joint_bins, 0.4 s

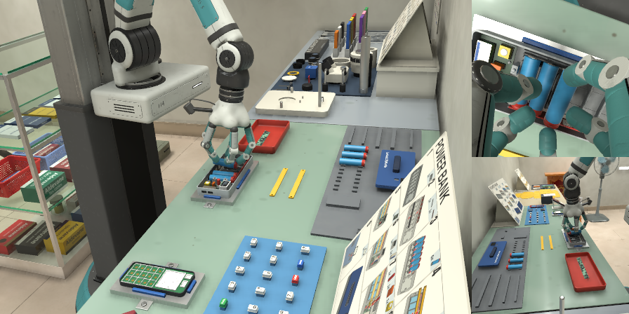R joints 12 15 133 -15 38 -64, 401 -116 828, -11 -14 -98, 42 89 -18, 41, tips 0 -26 143, 33 -14 146, 13 19 142, -23 28 146, -21 -7 142. Torso joints 597. Base. Camera 972 -1015 1343, -46 77 -44, 87 48 -7

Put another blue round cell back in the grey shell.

128 131 128 127 126 129 42 128 128 128 128 128 128 128 128 128 128 128 128 128 128 128 128 128 128 128
